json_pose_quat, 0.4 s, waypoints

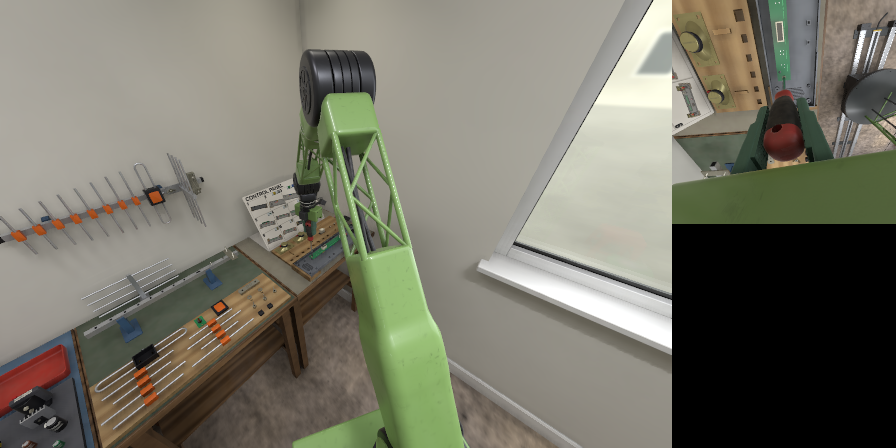R 830 55 163, -1 0 -100, -74 -68 0, 32. Base. Camera 25 170 760, 79 -23 -56, -28 -96 0
{"arm": {"position": [0.830, 0.055, 0.163], "rotation": [0.000, -0.916, 0.401, 0.003], "gripper": 0.032}, "base": [0.000, 0.000, 0.000]}

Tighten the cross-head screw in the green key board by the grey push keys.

{"arm": {"position": [0.830, 0.055, 0.160], "rotation": [0.001, -0.808, 0.589, 0.003], "gripper": 0.000}}
